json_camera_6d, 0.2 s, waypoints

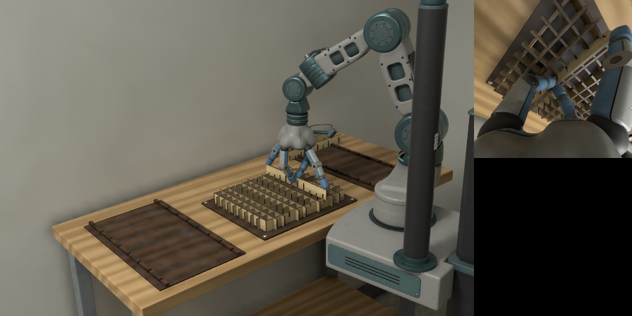R 168 52 1782, 0 94 34, -79 21 -57, 0, tips 0 -6 156, 117 0 143, 0 9 157, -118 0 143. Base. Camera 776, -4 -93 -37
{"arm": {"position": [0.168, 0.052, 1.782], "rotation": [0.607, 0.269, -0.748, -0.795, 0.211, -0.569], "gripper": 0.000, "thumb": [0.000, -0.006, 0.156], "index": [0.117, 0.000, 0.143], "middle": [0.000, 0.009, 0.157], "ring": [-0.118, 0.000, 0.143]}, "base": [0.000, 0.000, 0.000]}

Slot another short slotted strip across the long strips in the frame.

{"arm": {"position": [0.168, 0.057, 1.784], "rotation": [0.607, 0.270, -0.748, -0.795, 0.211, -0.569], "gripper": 0.000, "thumb": [0.000, 0.021, 0.135], "index": [0.111, 0.000, 0.148], "middle": [0.000, -0.032, 0.119], "ring": [-0.111, 0.000, 0.148]}, "base": [0.000, 0.000, 0.000]}
